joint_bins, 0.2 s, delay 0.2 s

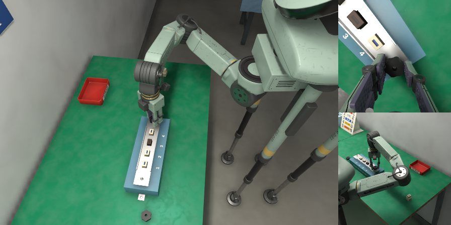R joints 51 103 -69 121 -68 100 -150, 598 82 100, 0 0 -100, 70 -71 0, 33. Torso joints 554. Base. Camera 528 598 857, 1 -58 -81, -100 1 -2

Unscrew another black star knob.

128 129 128 128 129 127 135 102 128 128 128 128
